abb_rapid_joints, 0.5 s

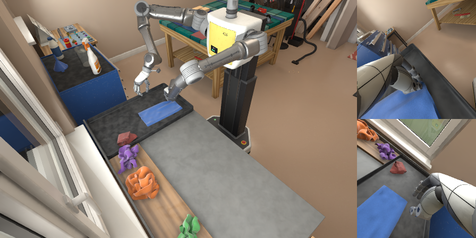R joints 92 64 -125 124 24 -50 114, 605 -228 184, 0 0 -100, 100 0 0, 30, tips 15 28 134, 25 74 135, 7 74 135, -11 74 132. L joints 88 5 -127 83 -38 -2 131, 405 -208 24, 0 -2 -100, 7 100 -2, 2, tips 17 -41 135, 25 -58 136, 6 -60 136, -11 -58 132. Torso joints 793. Base. Camera 1026 860 1061, -37 -59 -72, -81 59 -7
T_ROB_R: MoveAbsJ [92.1,64.5,-124.8,124.2,24.0,-50.0,114.1], vmax, fine, tool0;
T_ROB_R: g_MoveTo 30.3;
T_ROB_R: Set_thumb [14.8,27.6,133.8];
T_ROB_R: Set_index [24.9,74.0,135.3];
T_ROB_R: Set_middle [6.7,74.2,134.9];
T_ROB_R: Set_ring [-11.0,73.9,131.6];
T_ROB_L: MoveAbsJ [88.3,5.0,-126.5,82.9,-38.4,-2.1,131.0], vmax, fine, tool0;
T_ROB_L: g_MoveTo 2.3;
T_ROB_L: Set_thumb [16.8,-40.6,135.3];
T_ROB_L: Set_index [25.0,-58.5,136.4];
T_ROB_L: Set_middle [6.4,-59.7,135.8];
T_ROB_L: Set_ring [-11.3,-57.9,131.8];
Set_torso [793.0];
Set_base [0.0,0.0,0.0];

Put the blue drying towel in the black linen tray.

T_ROB_R: MoveAbsJ [92.1,64.5,-124.8,124.1,24.1,-49.9,114.1], vmax, fine, tool0;
T_ROB_R: g_MoveTo 30.9;
T_ROB_R: Set_thumb [14.3,26.8,134.5];
T_ROB_R: Set_middle [6.7,74.7,135.0];
T_ROB_L: MoveAbsJ [88.2,5.4,-126.6,83.3,-38.5,-2.3,130.8], vmax, fine, tool0;
T_ROB_L: g_MoveTo 0.4;
T_ROB_L: Set_thumb [18.3,-51.5,133.3];
T_ROB_L: Set_index [24.5,-50.1,134.8];
T_ROB_L: Set_middle [6.7,-54.1,135.2];
T_ROB_L: Set_ring [-11.3,-50.9,131.8];
